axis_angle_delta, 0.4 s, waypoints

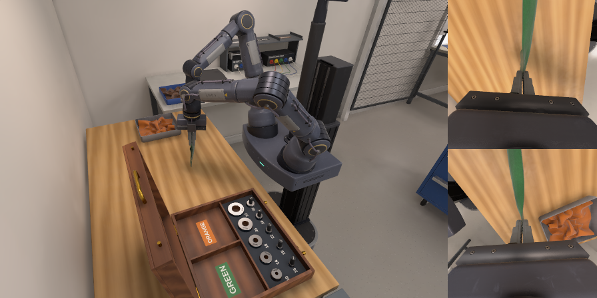R 399 -250 153, 4 -4 -100, 94 -34 5, 2. L 474 -37 150, 4 -3 -100, -94 34 -5, 2. Base. Camera 723 814 772, -34 -73 -60, -91 41 2

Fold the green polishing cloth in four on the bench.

right position: -1.1 1.3 0.1; rotation: -0.06 -0.12 -0.99 15.3; gripper: 0.0
left position: 4.2 -1.5 0.0; rotation: -0.06 -0.10 -0.99 15.3; gripper: 0.0
base: 0.0 0.0 0.0
